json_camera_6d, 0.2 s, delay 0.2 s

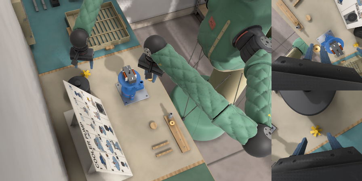R -268 -127 1521, -5 53 85, -100 -7 -2, 68. L 65 -55 1285, -4 53 85, -89 -40 21, 23. Base. Camera 1306, 5 -53 -85
{"right": {"position": [-0.268, -0.127, 1.521], "rotation": [-0.046, 0.847, -0.530, -0.998, -0.065, -0.018], "gripper": 0.068}, "left": {"position": [0.065, -0.055, 1.285], "rotation": [-0.452, 0.744, -0.491, -0.891, -0.403, 0.209], "gripper": 0.023}, "base": [0.000, 0.000, 0.000]}

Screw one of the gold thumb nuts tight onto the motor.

{"right": {"position": [-0.268, -0.127, 1.521], "rotation": [-0.046, 0.846, -0.530, -0.998, -0.066, -0.019], "gripper": 0.068}, "left": {"position": [-0.005, -0.119, 1.322], "rotation": [0.041, 0.847, -0.530, -0.998, 0.009, -0.062], "gripper": 0.013}, "base": [0.000, 0.000, 0.000]}
